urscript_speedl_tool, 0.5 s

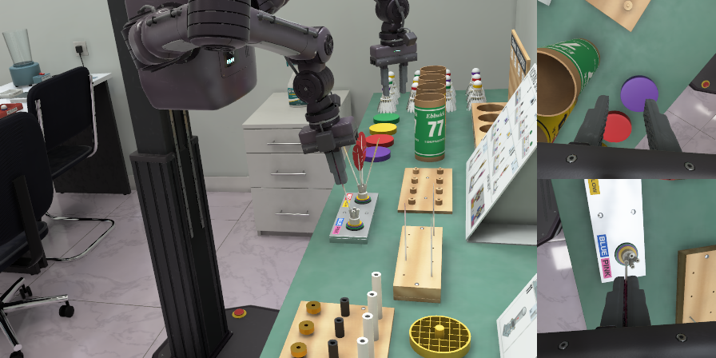R 100 486 1134, 19 98 -6, 94 -20 -27, 1. L 289 413 1510, 0 100 0, -98 0 -21, 36. Camera 618, -4 38 92, 99 11 0

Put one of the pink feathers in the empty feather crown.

speedl(in_tool([0.000, 0.001, 0.004, 0.00, 0.00, 0.00]), a=5) # right
rq_move(255) # right
speedl(in_tool([0.000, 0.000, 0.000, 0.00, 0.00, 0.00]), a=5) # left
rq_move(172) # left
